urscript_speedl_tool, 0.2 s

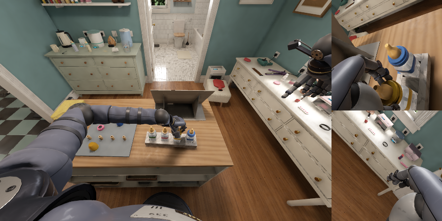R 556 300 370, 0 100 0, 97 0 23, 96, tips 15 -12 123, 21 106 124, 4 106 125, -13 107 122, -28 104 102. L 75 581 354, 0 100 -1, -84 0 -54, 40, tips 15 -18 124, 24 -74 125, 6 -74 125, -10 -40 60, -21 -40 54. Base. Camera 705, 0 74 67, 100 0 0

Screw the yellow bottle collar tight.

speedl(in_tool([0.000, 0.000, 0.000, 0.00, 0.00, 0.00]), a=5) # right
rq_move(0) # right
set_thumb([0.000, 0.000, 0.000]) # right
set_index([0.000, 0.000, 0.000]) # right
set_middle([0.000, 0.000, 0.000]) # right
set_ring([0.000, 0.000, 0.000]) # right
set_little([0.000, 0.000, 0.000]) # right
speedl(in_tool([-0.002, 0.000, 0.002, -0.03, -0.05, 1.38]), a=5) # left
rq_move(187) # left
set_thumb([0.000, 0.000, 0.000]) # left
set_index([0.000, 0.000, 0.000]) # left
set_middle([0.000, 0.000, 0.000]) # left
set_ring([0.000, 0.000, 0.000]) # left
set_little([-0.001, -0.006, -0.009]) # left
set_base([0.000, 0.000, 0.00])
